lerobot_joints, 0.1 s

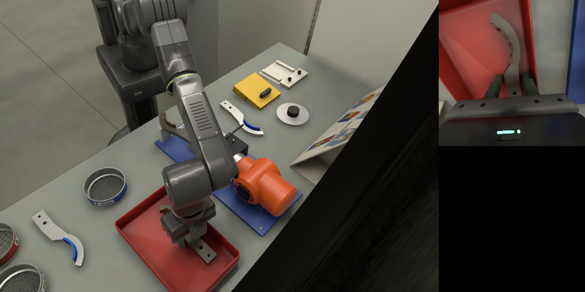R joints 8 70 40 0 70 -14, 755 -160 18, 0 0 -100, -12 99 0, 45. Torso joints 436. Base. Camera 1059 -277 723, -55 34 -76, 51 86 2
{"j1.pos": 7.6, "j2.pos": 69.7, "j3.pos": 40.3, "j4.pos": -0.3, "j5.pos": 69.8, "j6.pos": -14.2, "grip.pos": 41, "t1.pos": 436.5, "forward.pos": 0.0, "left.pos": 0.0, "turn_left.pos": 0.0}

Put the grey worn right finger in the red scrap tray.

{"j1.pos": 7.6, "j2.pos": 69.7, "j3.pos": 40.3, "j4.pos": -0.3, "j5.pos": 69.8, "j6.pos": -14.2, "grip.pos": 38, "t1.pos": 436.5, "forward.pos": 0.0, "left.pos": 0.0, "turn_left.pos": 0.0}
